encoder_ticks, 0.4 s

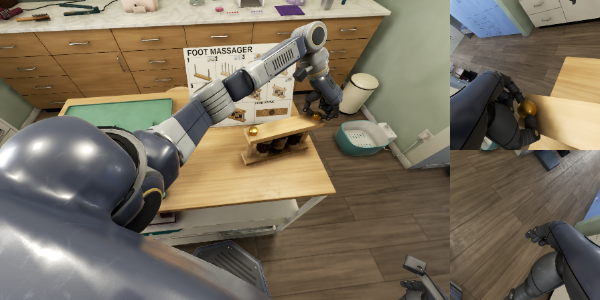R joints 35 -11 0 136 0 -100 0, 277 -329 888, -17 12 -98, 80 -56 -21, 96, tips 15 -12 123, 21 106 124, 4 106 125, -13 107 122, -28 104 102. L joints 7 78 -49 38 84 -88 -64, 619 23 1015, 0 0 -100, -2 100 0, 11, tips 22 -29 107, 17 -65 109, 6 -45 63, -10 -43 56, -22 -42 51. Torso joints 596. Base. Head 33 56. Camera 94 39 1446, 47 31 -83, 55 -83 0
2450,1928,2049,3593,2050,908,2047,96,15,-12,123,21,106,124,4,106,125,-13,107,122,-28,104,102,2126,2936,1487,2482,2998,1052,1324,11,22,-29,107,17,-65,109,6,-45,63,-10,-43,56,-22,-42,51,596,0,0,2048,2429,2680

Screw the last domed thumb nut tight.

2449,1928,2049,3593,2050,908,2048,96,15,-12,123,21,106,124,4,106,125,-13,107,122,-28,104,102,2122,2940,1488,2472,3001,1046,1310,13,22,-27,107,18,-67,109,6,-45,64,-11,-43,57,-21,-42,51,597,0,0,2048,2428,2680
